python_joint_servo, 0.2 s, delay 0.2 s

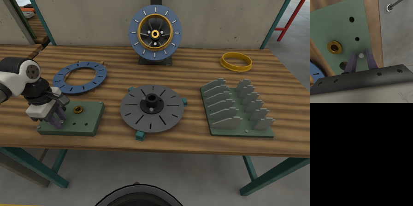R joints -84 100 86 108 79 90 83, 656 228 46, 0 0 -100, -95 31 0, 28. Torso joints 552. Base. Camera 247 -21 503, 66 -18 -73, -26 -97 0
arm.servo_j([-1.460, 1.750, 1.502, 1.883, 1.376, 1.578, 1.453])
arm.gripper.move(0.028)
torso.move(0.552)
base.move(0.000, 0.000, 0.000)

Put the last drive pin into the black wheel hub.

arm.servo_j([-1.460, 1.751, 1.503, 1.885, 1.379, 1.577, 1.451])
arm.gripper.move(0.002)
